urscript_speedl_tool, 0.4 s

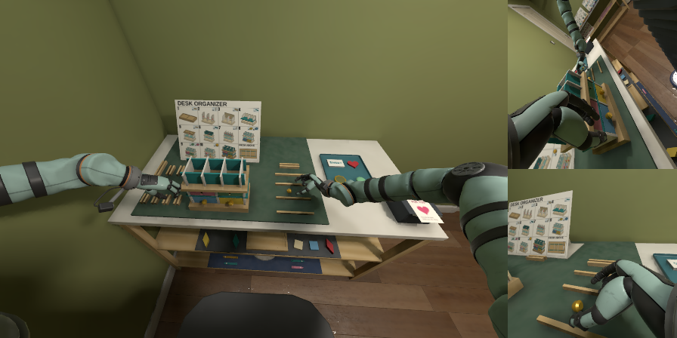R 186 573 447, -76 64 8, 11 0 99, 40, tips 13 3 105, 13 74 106, 5 37 62. L -275 458 317, 0 99 17, -96 5 -27, 20, tips 12 -23 105, 18 -56 105, 4 -56 105. Base. Camera 1435, 0 72 69, 100 0 0

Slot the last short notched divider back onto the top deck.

speedl(in_tool([-0.015, 0.001, 0.017, 0.00, 0.00, 0.00]), a=5) # right
rq_move(167) # right
set_thumb([0.000, 0.003, -0.001]) # right
set_index([0.000, -0.012, -0.001]) # right
set_middle([0.000, 0.000, 0.000]) # right
speedl(in_tool([0.000, 0.000, 0.000, 0.00, 0.00, 0.00]), a=5) # left
rq_move(192) # left
set_thumb([0.000, 0.000, 0.000]) # left
set_index([0.000, 0.000, 0.000]) # left
set_middle([0.000, 0.000, 0.000]) # left
set_base([0.000, 0.000, 0.000])
